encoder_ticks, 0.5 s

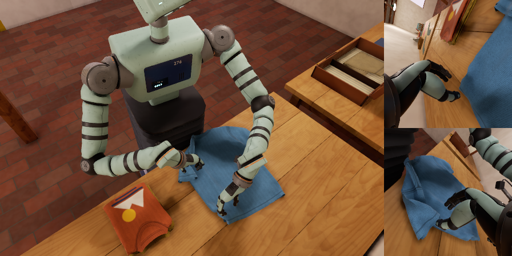R joints 35 32 -34 120 91 -98 9, 373 -49 854, -1 0 -100, 11 99 0, 37, tips 13 14 105, 17 64 105, 4 64 106. L joints 60 25 -43 79 83 -72 -23, 572 -2 860, 29 2 -96, -8 100 0, 37, tips 12 -14 105, 18 -64 105, 3 -64 105. Torso joints 233. Base. Camera 802 -265 1713, -55 29 -78, 46 89 0
2446,2415,1656,3413,3080,936,2149,37,13,14,105,17,64,105,4,64,106,2734,2330,1555,2943,2997,1223,1790,37,12,-14,105,18,-64,105,3,-64,105,233,0,0,2048

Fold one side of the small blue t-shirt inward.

2462,2397,1644,3383,3091,938,2115,37,13,14,105,17,64,105,3,65,105,2752,2295,1551,2888,2995,1241,1740,37,12,-14,105,18,-64,105,3,-65,105,233,0,0,2048
